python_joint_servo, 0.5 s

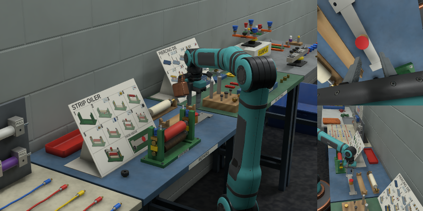R joints 53 -11 114 0 77 -115, 347 -383 931, 0 0 -100, -88 48 0, 43. Base. Camera -168 1783 1724, 28 -90 -34, -95 -30 0
arm.servo_j([0.930, -0.194, 1.986, 0.001, 1.343, -1.998])
arm.gripper.move(0.043)
base.move(0.000, 0.000, 0.000)

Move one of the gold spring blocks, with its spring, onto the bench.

arm.servo_j([0.825, -0.318, 1.981, 0.004, 1.477, -1.252])
